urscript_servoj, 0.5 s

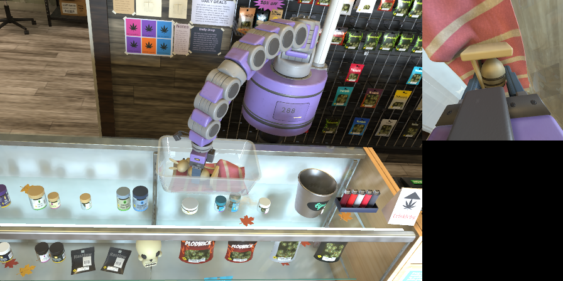R joints 16 24 19 11 -12 20 -118, 510 -419 25, 0 0 -100, 95 -32 0, 52. Torso joints 272. Base. Camera 1421 -545 884, -78 13 -61, 8 99 11
servoj([0.2801, 0.4253, 0.3311, 0.1975, -0.2118, 0.3408, -2.0585])
rq_move(113)
set_torso([0.272])
set_base([0.000, 0.000, 0.0000])

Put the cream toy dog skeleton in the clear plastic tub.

rq_move(54)
